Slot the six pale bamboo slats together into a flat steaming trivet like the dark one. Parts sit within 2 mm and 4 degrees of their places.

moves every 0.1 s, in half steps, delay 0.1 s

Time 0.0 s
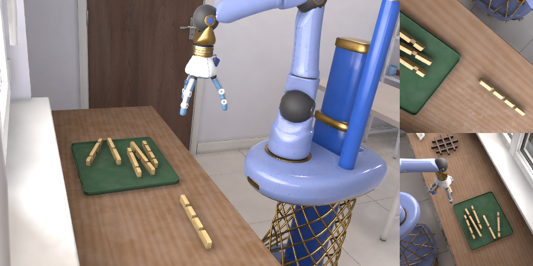C524 R510600527500600500551500414142t500418647i571541647m429541647e585517550

hold
R494504500500506500500t500506500i495497500m505497500
R488512503500514502500t500512500i490494500m510494500
R478520504498522502500t500511500i490494500m510494500
R470528506498532504500t500509499i491495499m509495499
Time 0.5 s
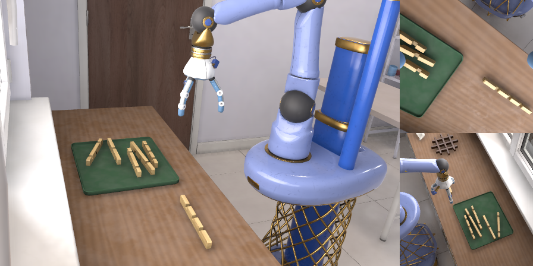C524 R508602527499600500545500411131t500427647i563536647m437536647e584517549

R464532507498536504500t500506500i491495500m509495500
R466530506498536504500t500505500i490495500m510495500
R466530506498538506500t500506500i490494500m510494500
R464532505500538506500t500507500i490494500m510494500
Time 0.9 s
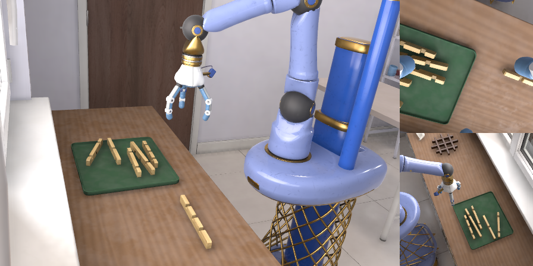C524 R501609529497600499519500402108t500435647i552530647m448530647e579518542

R464532503500538506500t500508500i490494500m510494500
R464534503500538506500t500508500i490494500m510494500
R464534505500538506500t500508500i490494500m510494500
R466532504500536506500t500508500i490494500m510494500
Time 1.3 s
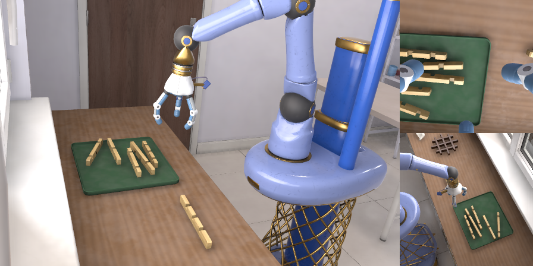C524 R493616529493600501490500401084t500445647i541523647m459523647e572520534

R466532504500536506500t500509500i489494500m511494500
R464532507500538506500t500510500i489494500m511494500
R464532507502538506500t500512500i489494500m511494500
R464532505502536506500t500512500i494496500m506496500e467526458
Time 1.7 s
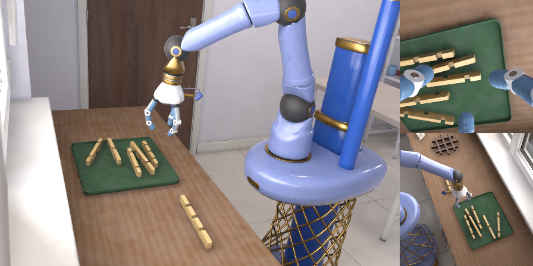C524 R485623531490599504462500408058t500456647i529517647m471517647e565525526

R466532503502536506500t500512500i495497500m505497500e467530458
R466530503502538506500t500513500i496498500m504498500e467532462
R464532505502538504500t500503499i494497498m506497498
R464532507502536504500t500512496i482490492m518490492
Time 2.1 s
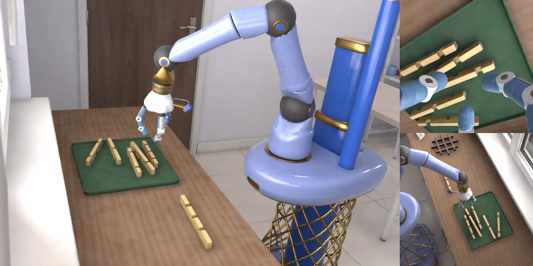C524 R477630532489599509437500422038t500471647i522513647m478513647e557531517

R464532507502538506500t500504500i499500500m501500500
R466532504504538506500t500509498i492495497m508495497
R466534504504536504500t500515494i487492492m514492492
R464536505502536502500t500498501i507503502m494503502
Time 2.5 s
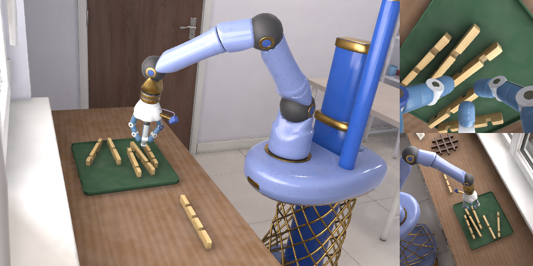C524 R469638533490598515418500443019t500479645i513508644m487508644e549540510

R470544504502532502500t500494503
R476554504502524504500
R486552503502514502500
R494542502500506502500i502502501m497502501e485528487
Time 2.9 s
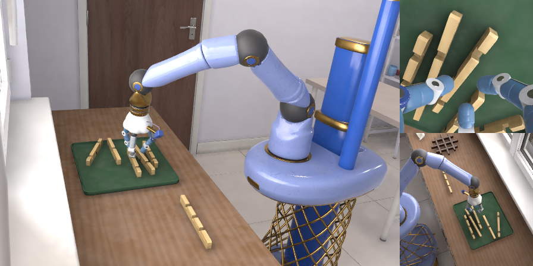C524 R463648534493598519407500463030t500476646i520511646m481511646e540551506

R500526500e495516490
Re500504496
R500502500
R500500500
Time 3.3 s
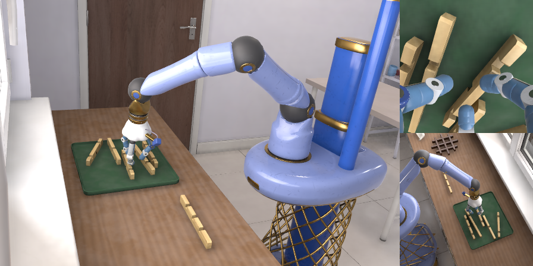C524 R463653534492598519407500464033t500476647i521512647m479512647e538555504

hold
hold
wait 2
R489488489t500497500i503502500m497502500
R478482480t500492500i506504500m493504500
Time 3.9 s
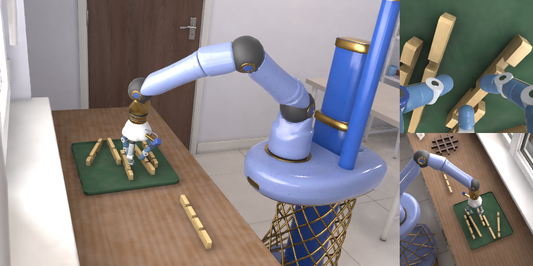C524 R463653534492598519407500464033t500476647i521512647m479512647e538555504

R476494476502502498500t500493500
R480510479i504502500
R487510487
hold
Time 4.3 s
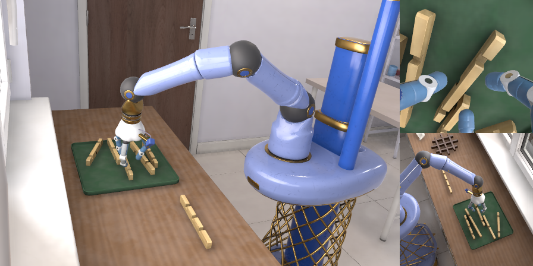C524 R458652529493598520406501465047t500469647i527516647m473516647e536558503

hold
R500514500498500502500
R500528500t500503500i497498500m503499500
R498530500498500500500t500508500i493496500m507496500
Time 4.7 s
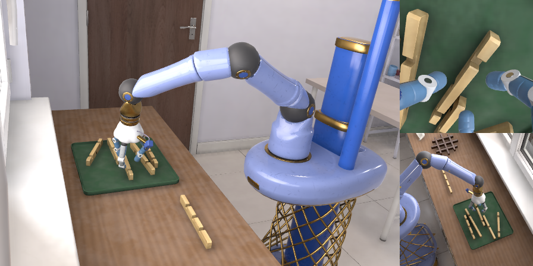C524 R458654529493598520406500465048t500468647i527516647m472516647e535559503

R500526498t500512500i489494500m510494500
R500514500t500512500i489494500m510494500
Rt500512500i489494500m511494500
Rt500503499i496498498m504498498
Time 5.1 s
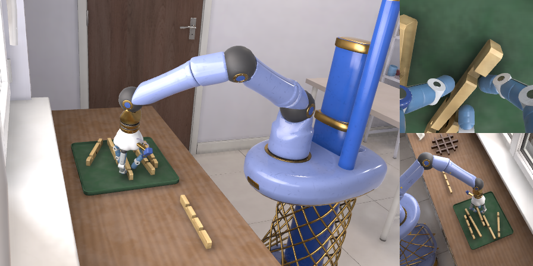C524 R458659528493598519406500465027t500479647i518511647m480511647e533561503

Rt500506497i492495496m508495496
R500500500t500510494i488492492m512492493
R500496500t500513494i486491492m514491492
R500476502i490492494m510493494
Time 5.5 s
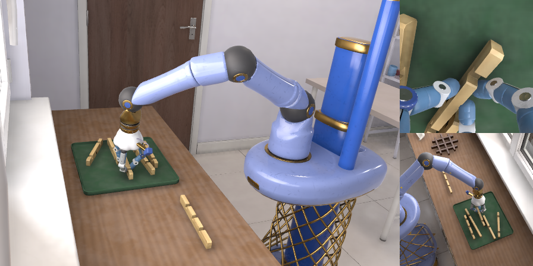C524 R458659528493598519406500465013t500484646i510508645m489508644e533561503

R502454500t500514494i495492497m505493497
R511442487500506500500i496492497m504493497
R522438474500512500500i497491497m504492497
R528456468500512500500
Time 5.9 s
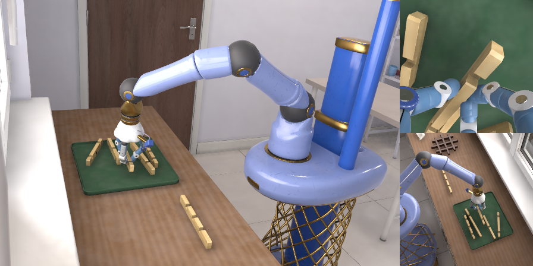C524 R459651527493598519406499466008t500484646i506507643m493507643e536557503

R524476472500512500500
R515492483t500513493i497490496m503491496
hold
hold
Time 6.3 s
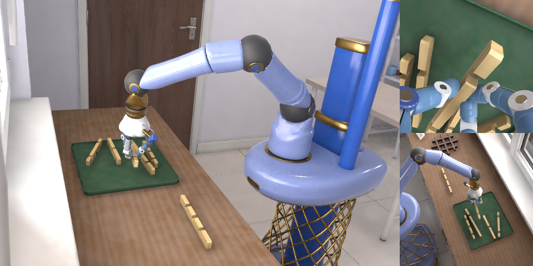C524 R464644522494598519404499474008t500484646i506507643m493507643e542553501

Ri498489496m502491496
R502500498500502500500e501506492
R511498487500510500500
R522498472502518498500i499489497m501491497
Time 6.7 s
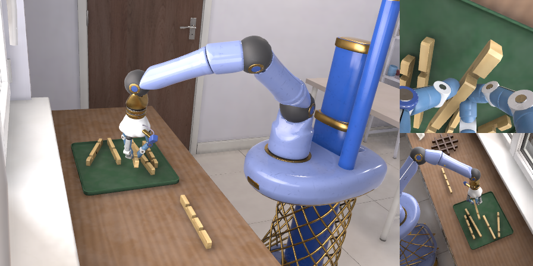C524 R464644521494598519403499475008t500484646i506506643m493506643e542553500

R531498458502526498500
R538500445502534498500
R542498439502538498500t500515492i500489497m500491497
R542498439502538498500
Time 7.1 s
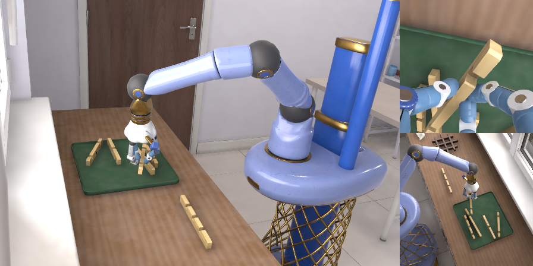C524 R471644511500598521400501497008t500483646i506506643m492506643e547555494

R542500439500538498500e526514470
R542498441500538498500i501489498m499490498e524514472
R544498441500538496500e524512476
R544500441500538496500
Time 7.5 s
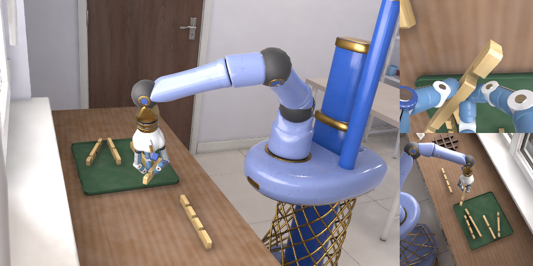C524 R481644498507598521404502526008t500483646i507506644m492506643e553557488

R542500441500538496500
R544502441500538496500
R544500443500538498500
R542500443500538498500
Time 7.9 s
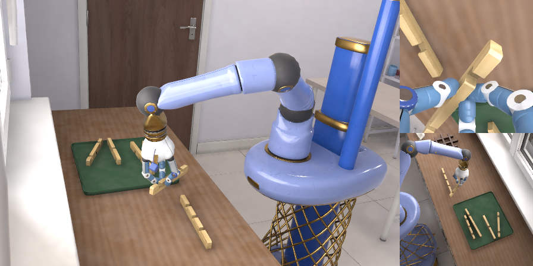C524 R491644484515597518415503553008t500483646i507506644m492506643e558560484

R544498441498538496500e523510484
R544498439498538496500
R544498441500538498500
R544500443500538498500
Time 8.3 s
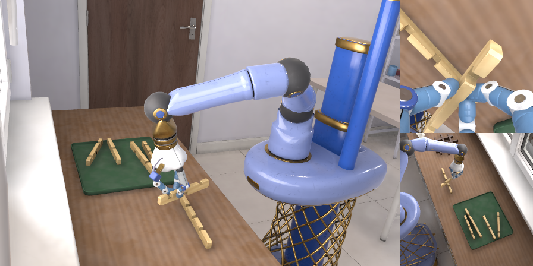C524 R501644471521597512434505575008t500483646i507506644m492506643e564561480

R542500441498538496500
R538504443498536496500
R533520453498530498500
R527534464498522500500e517518485
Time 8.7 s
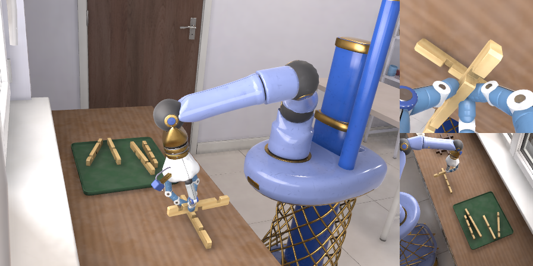C524 R510645458525597505457506590008t500483646i507506644m492506643e568562478

R515538481498512500500e509522485
R504536494
R498520500
hold
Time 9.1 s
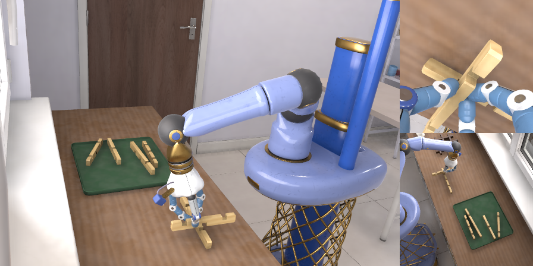C524 R512653454525597503465507593008t500483646i507506644m492506643e571566475

hold
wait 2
R498504502
R496510504500498500500
R498512504
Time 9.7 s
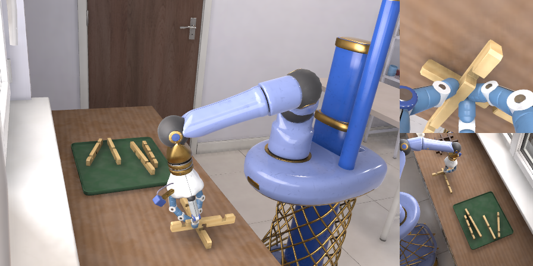C524 R512653454525597502464507593008t500483646i507506644m492506643e570566475

R500512502
R500514500
R498516500
R500518500
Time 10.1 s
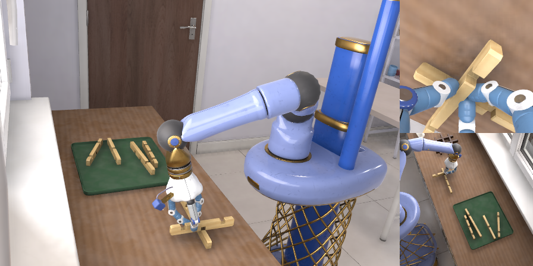C524 R512656455525597503464507593008t500483646i507506644m492506643e569568475

R500516500
R500510500
hold
hold
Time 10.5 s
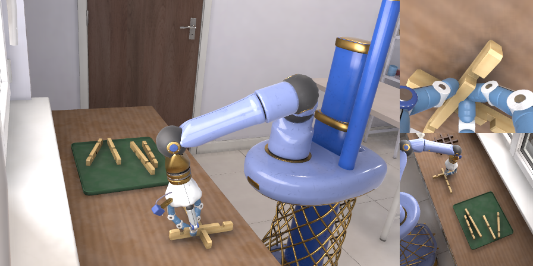C524 R512660455525597503464507593008t500483646i507506644m492506643e569569474

hold
R500506500
R498512500t500512494i499496498m500494498
R498508500t500504498i500497499m500498499
Rt500499500i501500500m499500500
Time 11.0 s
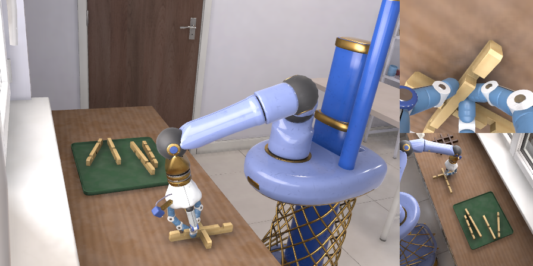C524 R512661455525597503464507593008t500483646i506506644m492506643e569570474

Rt500499500i502500500m499501500
Rt500498500i503501501m498501501
Rt500498499i503501500m497501500
hold
Rt500499500
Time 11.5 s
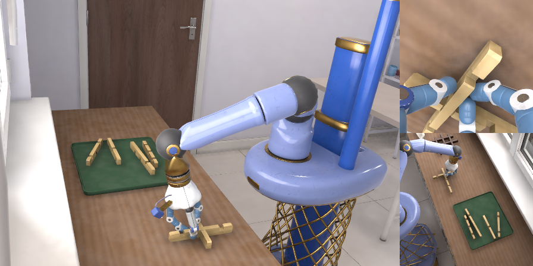C524 R512661455525597503464507593014t500480646i509507644m489507644e568570474

Rt500501500
R498498500t500501501i505502502m497502502
R494498498t500500501i507502502m495502502
R492496497i507502502m495502502
R492494497t500498500i506502502m495502502
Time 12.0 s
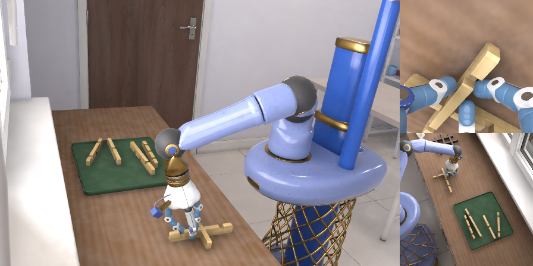C524 R511661454525597503464507593020t500480647i514509645m485509645e568570474

R494478498t500497500i505502501m495503501
R498460500m497502501
R498438504500498500500t500493499i507504500m493504500e509474509
R493426511500494502500t500498499i502502500m498501500e509470511
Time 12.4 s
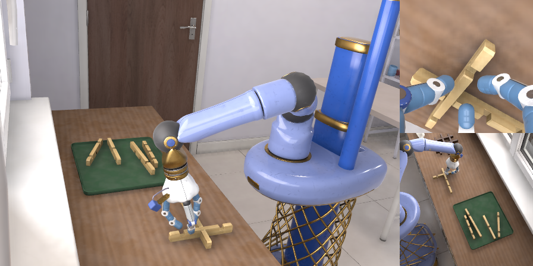C524 R510656454525597503464507593029t500477647i519511646m481511646e567568475

R470436532500486506500t500494500i506504500m494504500
R448456556499476508500t500495500i505503500m494503500
R433478569497470510500i505503500
R427492574495468512500t500497500
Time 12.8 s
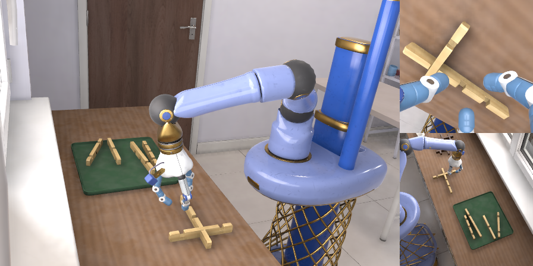C524 R501643463520598504451506587044t500470646i525515646m474515646e567562479

R429496575495468512500e465492521
R429496575495466510500e463492521
R430498577493466511500e458490527
R430502579493468511500e456490531
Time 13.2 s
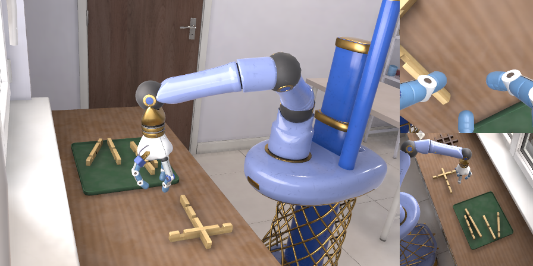C524 R485642479511599503430505572048t500468646i527516646m472516646e558559484

R432502581493468511500e454492535
R432500581491468511500e451492542
R432500577491468511500e447494546
R431502575491468509500e444500550
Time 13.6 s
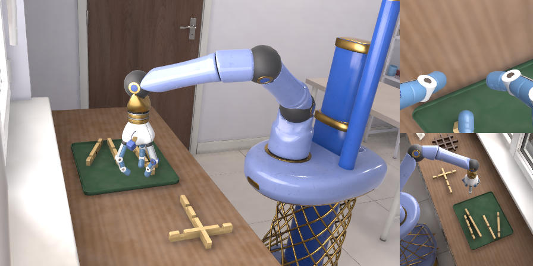C524 R470642497503600498415504552048t500468646i527516646m472516646e547557492

R430502577489466509500e440506557
R428500580489466509500e436510563
R429496575488468507500e437516567
R431496573488468507500
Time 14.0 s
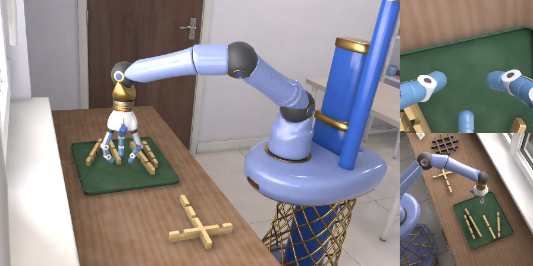C524 R454642514499600490404502529048t500468646i527516646m472516646e534559504

R431502575488470505500
R435502573488472505500
R448502558490478503500
R467500537492484503500
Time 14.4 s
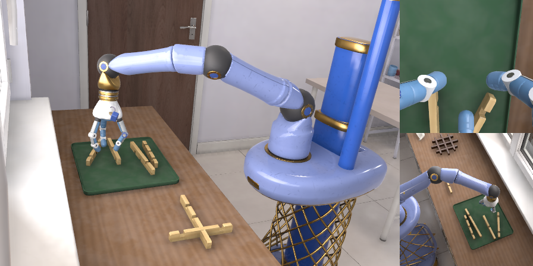C524 R440642530499598482400501507048t500468646i527516646m472516646e520566522

R483500515
hold
hold
hold
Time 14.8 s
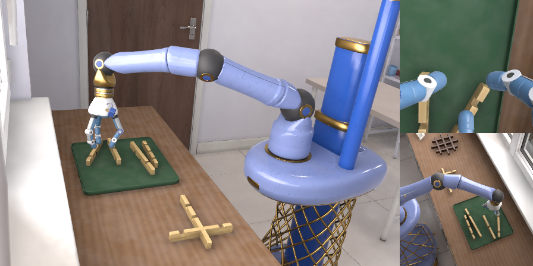C524 R437642532500598480400500501048t500468646i527516646m472516646e515570529

B500499500
B499493500
R500500502 B497483500
B496472500
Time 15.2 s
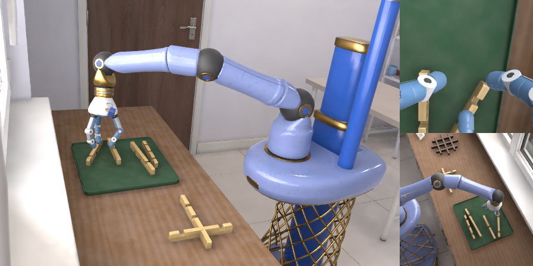C524 R436642534499598480400500501048t500468646i527516646m472516646e515570530

B495463500
B494458500
B494457500
B495461500
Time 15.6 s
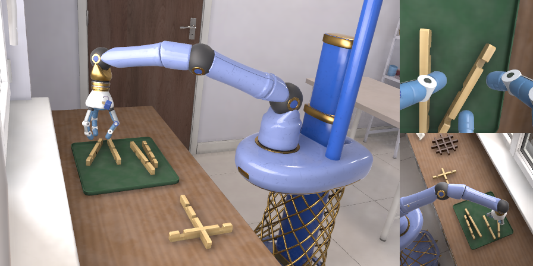C524 R429642550499598479400500502048t500468646i527516646m472516646e509570545

B496468500
B497479500
B498491500
hold
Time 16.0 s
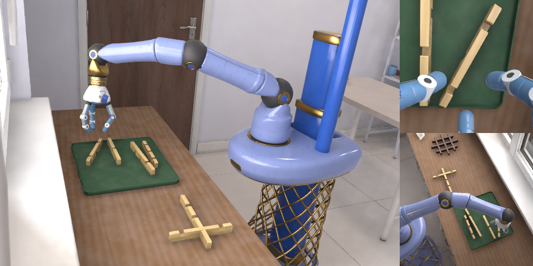C524 R425642561500598479400500502048t500468646i527516646m472516646e504570557

hold
hold
R502514500
R504528498
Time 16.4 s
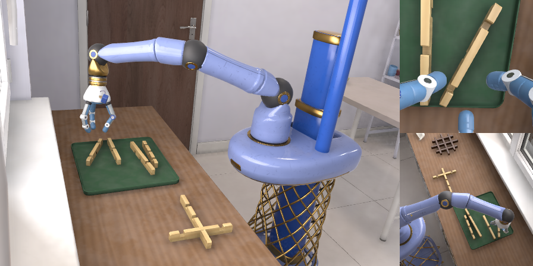C524 R425643561499598479400500502048t500468646i527516646m472516646e504570558

R502536498
R500536498
R500530498
R500522500
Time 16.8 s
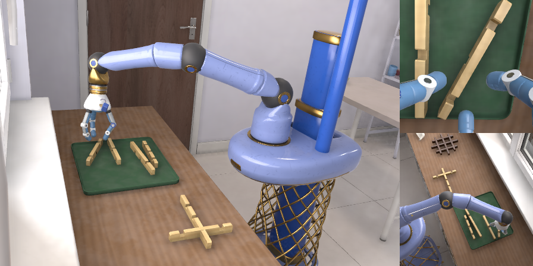C524 R425651561500598480400500502048t500468646i527516646m472516646e503572557

R500512500
R500504500
hold
hold
R498512502500498500500
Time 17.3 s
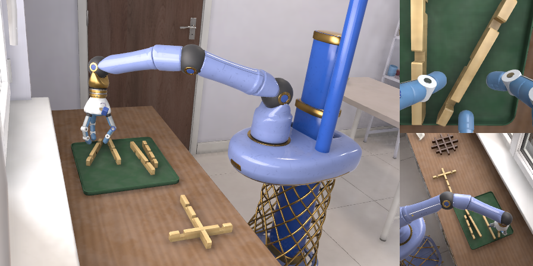C524 R425653561500598480400500502048t500468646i527516646m472516646e503574557

R496526504t500502500i498499500m502499500
R496528504t500508500i493496500m507496500
R500524504t500511500i490494500m510495500
R500514502t500511500i490494500m510495500
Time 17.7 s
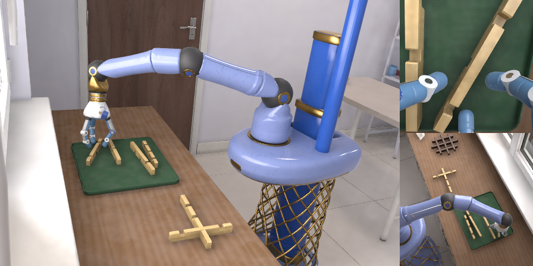C524 R425657561500598480400500501044t500471646i526515646m474515646e502576557

Rt500512500i490494500m510494500
Rt500501499i498499499m502499499
Rt500505498i493495497m507496497
Rt500510495i488492493m512493493
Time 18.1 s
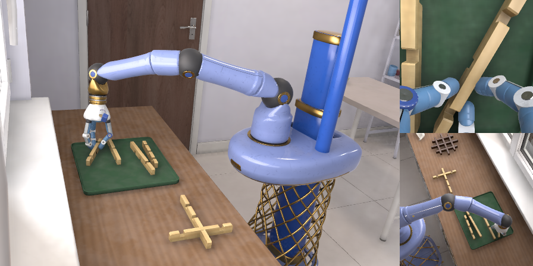C524 R425659561500598479400500501020t500483647i515509647m484509647e501577558

R500494500t500513495i484491492m516491492
R500476500t500512495i488492493m511492494
R504454502t500513494i494492496m505492497
R518440503500504500500i496492497
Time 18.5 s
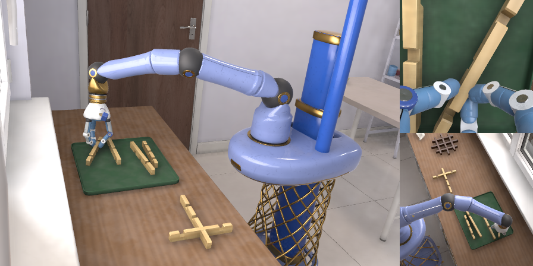C524 R424657561500598480400500501008t500484646i506507643m493507642e502576558

R533438506500510500500i497492497m503492497e530444478
R538456503500514500500i497491497m503491497e532448474
R538480501500512498500e526460478
R524494502500506498500
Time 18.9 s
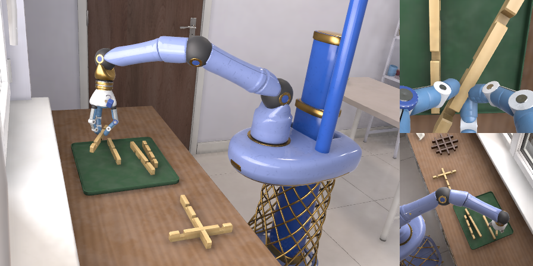C524 R430645562497598479400499507008t500484646i507507643m493507643e507565554

R508498501i497490496m502490497
hold
hold
R519500485500508498500i498490496m501491497
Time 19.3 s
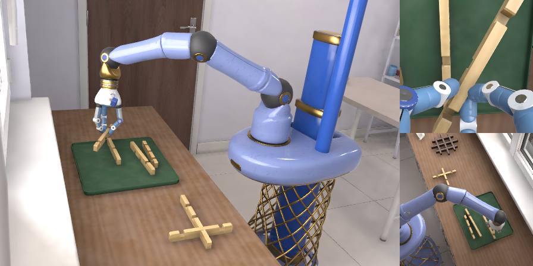C524 R433645562498598479401500510007t500484646i507506643m493506643e509562552

R538500465500514498500
R556496448500520500500i499490497m500490497
R568496439498526498500
R575496432498528498500e568454445
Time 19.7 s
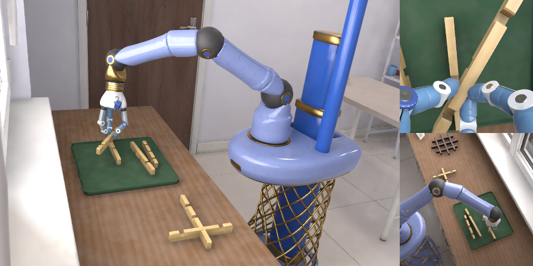C524 R440645556496598479402500520008t500483646i507506643m493506643e516556546

R577498432500528498500t500514493i500490497m499490498e572460445
R577498430500528496500e573464454
R575498432500528496500e573468462
R575500430498528498500t500515492i501490497m498490498e576470466
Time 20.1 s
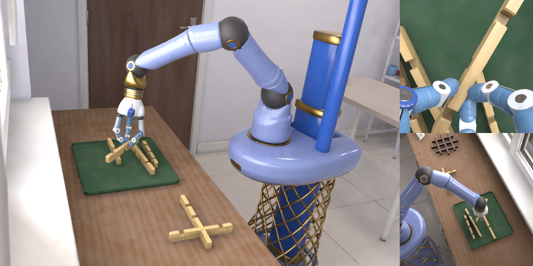C524 R457644540492598479409501541008t500483646i507506643m493506643e532546535

R577500426498528498500t500513494i493494494m507494494e578472468
R579498426498530498500e580476472
R577496428498530498500
R577496428498528498500
